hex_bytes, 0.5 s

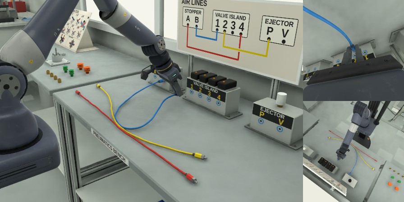R 104 430 1112, 44 87 20, -41 0 91, 14. Base. Camera 505, 0 39 92, 100 1 0

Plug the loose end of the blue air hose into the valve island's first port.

6D692F9736E480F606FFF800800800
